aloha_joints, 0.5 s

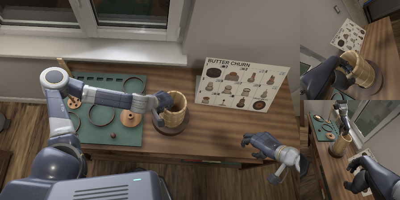R joints 91 97 -93 100 126 -61 -55, 404 -341 352, -1 0 -100, 57 82 0, 32, tips 15 23 124, 24 70 126, 6 70 125, -10 40 66, -22 38 59. L joints 36 84 -106 106 48 -49 56, 472 34 250, 1 -3 -100, -85 53 -2, 11, tips 16 -34 125, 24 -59 126, 7 -60 125, -10 -43 56, -22 -42 51. Torso joints 729. Base. Camera 123 -34 1195, 36 14 -92, 38 -93 0
[0.620, 1.465, -1.854, 1.853, 0.841, -0.856, 0.979, 0.11, 0.016, -0.034, 0.125, 0.024, -0.059, 0.126, 0.007, -0.060, 0.125, -0.010, -0.043, 0.056, -0.022, -0.042, 0.051, 1.581, 1.692, -1.630, 1.746, 2.195, -1.073, -0.955, 0.33, 0.015, 0.023, 0.124, 0.024, 0.070, 0.126, 0.006, 0.070, 0.125, -0.010, 0.040, 0.066, -0.022, 0.038, 0.059, 0.729, 0.000, 0.000, 0.000]

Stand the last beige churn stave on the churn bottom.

[0.795, 1.570, -1.809, 1.926, 0.977, -0.846, 0.901, 0.33, 0.016, -0.023, 0.125, 0.024, -0.070, 0.126, 0.007, -0.070, 0.125, -0.010, -0.040, 0.063, -0.021, -0.040, 0.055, 1.579, 1.672, -1.655, 1.749, 2.174, -1.051, -0.963, 0.33, 0.015, 0.023, 0.124, 0.023, 0.071, 0.126, 0.006, 0.069, 0.125, -0.010, 0.040, 0.066, -0.021, 0.038, 0.060, 0.741, 0.000, 0.000, 0.000]
